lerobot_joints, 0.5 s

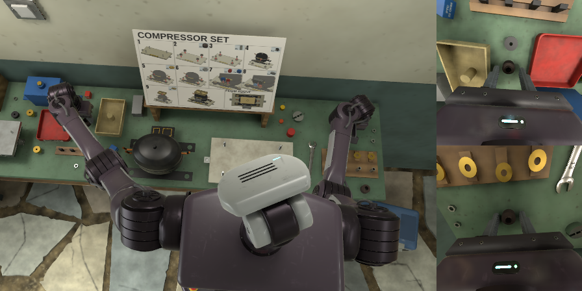R joints 21 -1 15 64 44 -81 -58, 512 -347 15, 0 0 -100, -1 100 0, 44. L joints 33 30 31 32 -20 -74 -23, 490 601 36, 0 0 -100, -1 100 0, 44. Torso joints 901. Base. Camera -20 76 1339, 32 2 -95, 6 -100 0
{"right_j1.pos": 20.7, "right_j2.pos": -1.0, "right_j3.pos": 14.9, "right_j4.pos": 63.9, "right_j5.pos": 44.0, "right_j6.pos": -81.2, "right_j7.pos": -57.8, "right_grip.pos": 40, "left_j1.pos": 32.8, "left_j2.pos": 30.3, "left_j3.pos": 30.9, "left_j4.pos": 32.4, "left_j5.pos": -19.6, "left_j6.pos": -74.5, "left_j7.pos": -22.5, "left_grip.pos": 40, "t1.pos": 900.6, "forward.pos": 0.0, "left.pos": 0.0, "turn_left.pos": 0.0}

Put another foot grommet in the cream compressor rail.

{"right_j1.pos": 20.6, "right_j2.pos": -1.0, "right_j3.pos": 14.9, "right_j4.pos": 64.1, "right_j5.pos": 44.0, "right_j6.pos": -81.1, "right_j7.pos": -57.8, "right_grip.pos": 40, "left_j1.pos": 36.0, "left_j2.pos": 31.6, "left_j3.pos": 28.0, "left_j4.pos": 23.8, "left_j5.pos": -16.5, "left_j6.pos": -68.7, "left_j7.pos": -25.0, "left_grip.pos": 40, "t1.pos": 900.6, "forward.pos": 0.2, "left.pos": 0.1, "turn_left.pos": 0.0}
